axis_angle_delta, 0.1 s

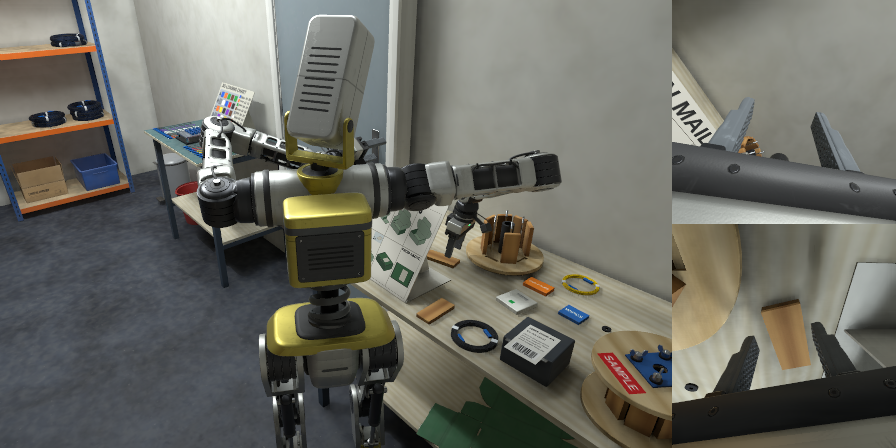R 312 -439 854, 13 12 -98, -68 73 0, 57. L 406 -205 1170, 50 -87 0, -49 -29 82, 62. Base. Camera -932 86 1620, 88 -11 -46, -13 -99 -2

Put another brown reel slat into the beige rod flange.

right position: 0.0 0.0 -1.7; gripper: 5.7
left position: 0.0 0.0 0.0
base: 0.0 0.0 0.0
